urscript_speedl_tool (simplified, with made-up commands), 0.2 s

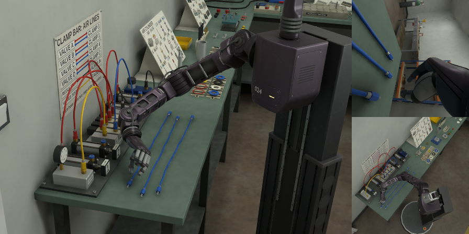R -102 856 1309, -26 69 -67, 82 -21 -53, 10, tips 13 23 104, 13 56 105, 5 37 62, -8 34 55, -18 33 50. Base. Camera 924, 1 45 89, 100 -3 0

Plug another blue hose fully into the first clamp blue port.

speedl(in_tool([0.053, -0.104, -0.007, 0.01, -0.13, -0.99]), a=5)
rq_move(221)
set_thumb([0.000, 0.000, 0.000])
set_index([0.000, 0.000, 0.000])
set_middle([0.000, 0.000, 0.000])
set_ring([0.000, 0.000, 0.000])
set_little([0.000, 0.000, 0.000])
set_base([0.000, 0.000, 0.00])
